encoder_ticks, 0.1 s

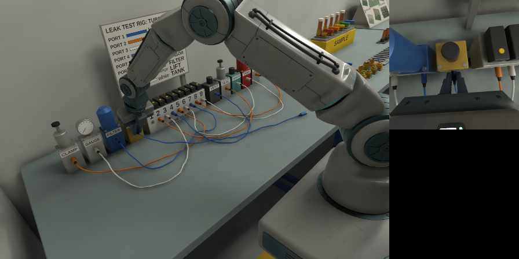R joints -33 47 -20 84 8 27 18, 709 204 906, 43 -2 -90, -4 -100 0, 11. Torso joints 510. Base. Camera -41 506 1353, 68 -51 -52, -65 -75 -12
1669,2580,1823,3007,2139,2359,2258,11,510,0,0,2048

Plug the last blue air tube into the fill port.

1670,2580,1825,3007,2140,2362,2257,1,510,0,0,2048
